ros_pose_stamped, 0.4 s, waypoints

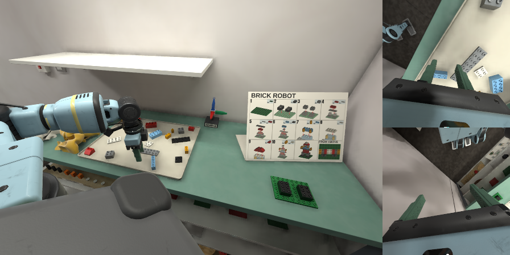R 270 -311 385, 0 0 -100, 0 100 0, 110. L 285 544 56, -2 0 -100, 53 85 -1, 46. Base. Head 50 34. Camera 170 68 488, 53 64 -56, 77 -64 0
right_pose: {position: {x: 0.2704, y: -0.3106, z: 0.3855}, orientation: {x: 0.000, y: -1.000, z: 0.000, w: 0.000}}
right_gripper: {position: 0.1100}
left_pose: {position: {x: 0.2847, y: 0.5438, z: 0.0558}, orientation: {x: -0.276, y: -0.961, z: 0.001, w: 0.008}}
left_gripper: {position: 0.0456}
base: {forward: 0.0000, left: 0.0000, turn_left: 0.000}
head: {pan: 0.881, tilt: 0.597}

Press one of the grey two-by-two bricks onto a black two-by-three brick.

right_pose: {position: {x: 0.2705, y: -0.3107, z: 0.3859}, orientation: {x: 0.000, y: -1.000, z: 0.000, w: 0.000}}
left_pose: {position: {x: 0.1928, y: 0.6676, z: 0.0524}, orientation: {x: -0.241, y: -0.971, z: 0.003, w: 0.006}}
base: {forward: -0.0002, left: 0.0000, turn_left: 0.000}
